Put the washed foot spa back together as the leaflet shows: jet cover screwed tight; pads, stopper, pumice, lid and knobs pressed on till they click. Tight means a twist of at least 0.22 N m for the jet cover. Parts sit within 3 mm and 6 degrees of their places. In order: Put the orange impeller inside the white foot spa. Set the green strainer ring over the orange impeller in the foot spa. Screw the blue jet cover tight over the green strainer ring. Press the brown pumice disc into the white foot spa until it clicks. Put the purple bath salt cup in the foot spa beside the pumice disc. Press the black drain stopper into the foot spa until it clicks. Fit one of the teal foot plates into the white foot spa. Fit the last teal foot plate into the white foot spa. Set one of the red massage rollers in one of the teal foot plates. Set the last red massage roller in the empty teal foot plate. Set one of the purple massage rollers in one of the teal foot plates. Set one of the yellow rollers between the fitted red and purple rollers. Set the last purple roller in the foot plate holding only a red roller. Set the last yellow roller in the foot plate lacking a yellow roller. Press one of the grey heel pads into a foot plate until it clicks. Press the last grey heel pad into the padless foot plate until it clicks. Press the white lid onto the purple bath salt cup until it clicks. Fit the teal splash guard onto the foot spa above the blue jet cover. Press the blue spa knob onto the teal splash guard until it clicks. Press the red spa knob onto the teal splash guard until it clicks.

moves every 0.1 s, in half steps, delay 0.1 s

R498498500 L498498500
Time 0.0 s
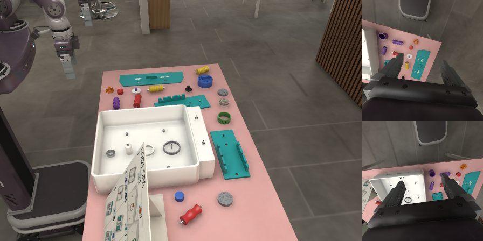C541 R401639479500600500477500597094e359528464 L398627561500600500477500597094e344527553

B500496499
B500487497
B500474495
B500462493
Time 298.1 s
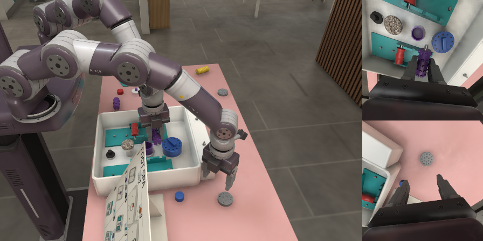C541 R528682391500600500580500440070e472584400 L478679431500600500596500529031e442569460

L519548456498514500500
L513554470498510498500
L506554484
L500544494498502498500
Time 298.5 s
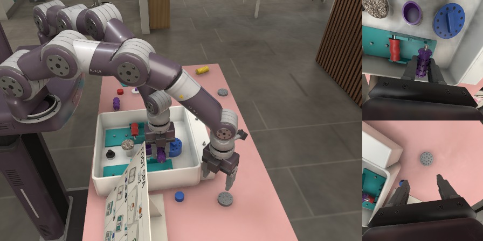C541 R528683391500600500580500440070e472584400 L483691420500600500599500516031e444588454

L498532500
L498518502
hold
hold
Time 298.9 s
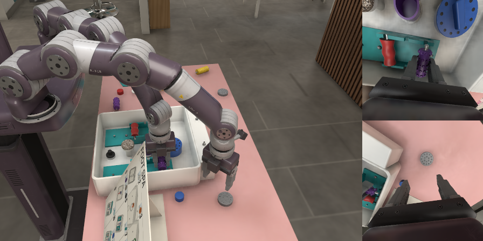C541 R528682391500600500580500440070e472584400 L483697420500600499599500515031e444592453

hold
L496498504
L496500504500498500500
L498500504
L498500504500498500500
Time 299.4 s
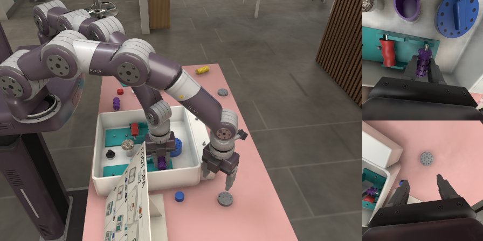C541 R528682391500600500580500440070e472584400 L483698420500600499599500516031e444592453

L498500504
L496500504500498500500
L496500504
hold
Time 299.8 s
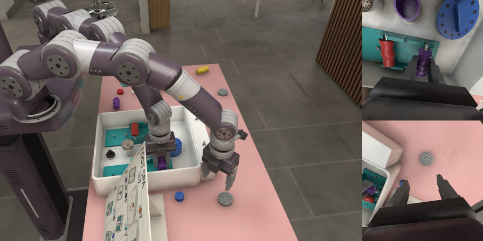C541 R528682391500600500580500440070e472584400 L483698421500600500599500517031e444592453

hold
hold
L500500502
L500502502
L498504502
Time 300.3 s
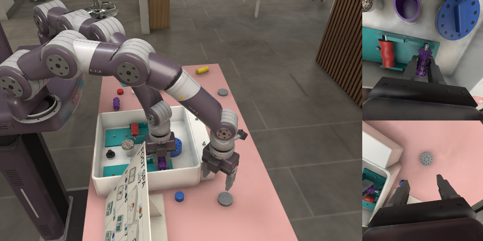C541 R528682391500600500580500440070e472584400 L483699421500600500599500517031e445593453

L496504502
L496502502
L496502502
L498504502
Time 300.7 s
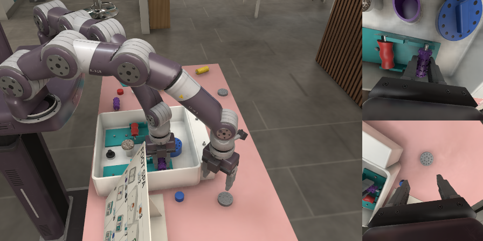C541 R528682391500600500580500440070e472584400 L483700421500600500599500517031e445594453

L500504502
L500502502
L498502502
L496504502
